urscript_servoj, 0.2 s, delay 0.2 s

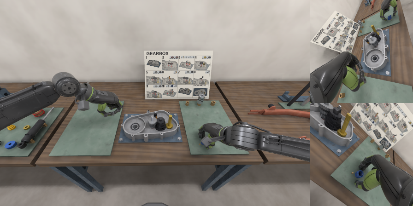R joints 74 70 -98 132 36 -60 69, 402 -232 20, 0 0 -100, 99 15 0, 42, tips 15 19 125, 24 75 126, 6 76 125, -10 40 66, -21 39 59. L joints 78 59 -76 107 91 -59 -9, 480 186 119, -1 0 -100, -58 81 0, 0, tips 18 -35 106, 19 -56 108, 6 -44 68, -10 -41 61, -21 -41 55. Torso joints 334. Base. Head 0 43. Camera 105 0 540, 73 0 -68, 0 -100 0
servoj([1.2970, 1.2230, -1.7037, 2.3059, 0.6202, -1.0424, 1.2081]) # right
rq_move(144) # right
set_thumb([0.015, 0.019, 0.125]) # right
set_index([0.024, 0.075, 0.126]) # right
set_middle([0.006, 0.076, 0.125]) # right
set_ring([-0.010, 0.040, 0.066]) # right
set_little([-0.021, 0.039, 0.059]) # right
servoj([1.3600, 1.0266, -1.3284, 1.8648, 1.5806, -1.0216, -0.1524]) # left
rq_move(255) # left
set_thumb([0.018, -0.035, 0.106]) # left
set_index([0.019, -0.056, 0.108]) # left
set_middle([0.006, -0.044, 0.068]) # left
set_ring([-0.010, -0.041, 0.061]) # left
set_little([-0.021, -0.041, 0.055]) # left
set_torso([0.334])
set_base([0.000, 0.000, 0.0000])
set_head([-0.0007, 0.7511])

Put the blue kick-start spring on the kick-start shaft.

servoj([1.2929, 1.2215, -1.7049, 2.3038, 0.6145, -1.0398, 1.2107]) # right
rq_move(164) # right
set_thumb([0.015, 0.024, 0.124]) # right
set_index([0.024, 0.072, 0.125]) # right
set_middle([0.006, 0.073, 0.125]) # right
set_thumb([0.018, -0.037, 0.106]) # left
set_index([0.019, -0.053, 0.107]) # left
set_ring([-0.010, -0.041, 0.060]) # left
set_head([0.0012, 0.7510])
